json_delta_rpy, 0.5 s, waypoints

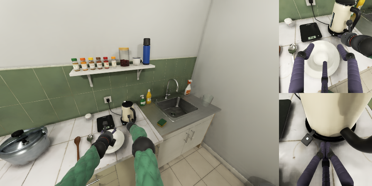R 359 -730 22, 50 -62 -60, -46 -78 43, 2. L 376 -471 193, 35 -79 -50, -69 -58 43, 71. Camera 4 -90 770, 31 -84 -46, -94 -35 0

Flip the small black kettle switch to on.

{"right": {"position": {"x": 14.3, "y": -21.5, "z": -0.9}, "rotation": {"roll": 0.4, "pitch": -0.7, "yaw": 0.1}, "grip": 0.00}, "left": {"position": {"x": 0.1, "y": -0.3, "z": -0.2}, "rotation": {"roll": -0.7, "pitch": -0.4, "yaw": 0.1}}}
